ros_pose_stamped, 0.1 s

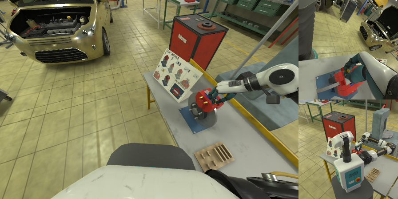R 377 -323 1056, -1 1 -100, 37 93 1, 4, tips 14 36 124, 24 53 126, 6 57 125, -10 42 56, -22 42 51. Base. Camera 71 -2 1478, 58 3 -81, 5 -100 0
pose: {position: {x: 0.3773, y: -0.3230, z: 1.0558}, orientation: {x: -0.190, y: -0.982, z: -0.004, w: 0.006}}
gripper: {position: 0.0042}
thumb: {thumb_x: 0.0143, thumb_y: 0.0361, thumb_z: 0.1244}
index: {index_x: 0.0237, index_y: 0.0535, index_z: 0.1257}
middle: {middle_x: 0.0059, middle_y: 0.0571, middle_z: 0.1250}
ring: {ring_x: -0.0104, ring_y: 0.0420, ring_z: 0.0563}
little: {little_x: -0.0220, little_y: 0.0420, little_z: 0.0509}
base: {forward: 0.0000, left: 0.0000, turn_left: 0.000}

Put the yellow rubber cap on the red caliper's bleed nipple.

pose: {position: {x: 0.3770, y: -0.3235, z: 1.0474}, orientation: {x: -0.190, y: -0.982, z: -0.003, w: 0.007}}
gripper: {position: 0.0000}
thumb: {thumb_x: 0.0166, thumb_y: 0.0482, thumb_z: 0.1207}
index: {index_x: 0.0224, index_y: 0.0474, index_z: 0.1235}
middle: {middle_x: 0.0059, middle_y: 0.0520, middle_z: 0.1225}
ring: {ring_x: -0.0101, ring_y: 0.0418, ring_z: 0.0565}
little: {little_x: -0.0216, little_y: 0.0420, little_z: 0.0507}
base: {forward: 0.0001, left: 0.0000, turn_left: 0.000}
